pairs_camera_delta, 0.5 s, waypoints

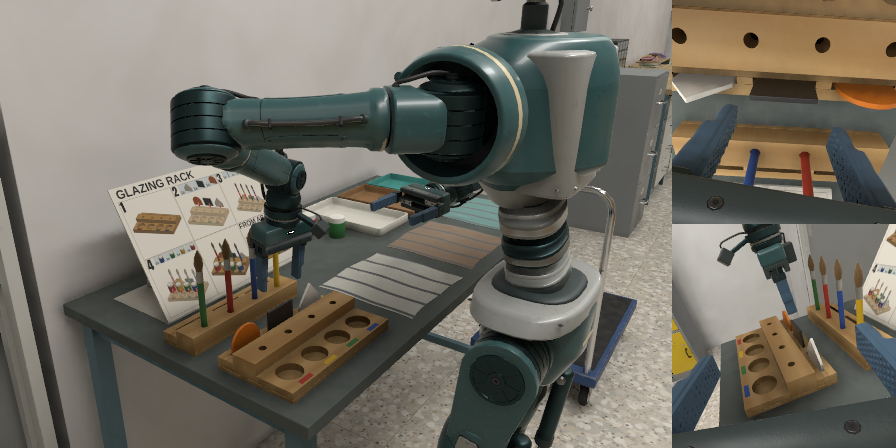R 127 -25 1270, -77 31 -55, -63 -27 73, 110. L -108 103 1117, -8 90 42, -72 24 -65, 73. Base. Camera 614, -1 -94 -35

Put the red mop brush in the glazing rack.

R: position x=+0 y=+0 z=+0 | L: position x=-3 y=-13 z=-9 rotation rx=-2.6 ry=+28.1 rz=+9.2 grip=-5 | base forward=+0 left=+0 turn_left=+0.0
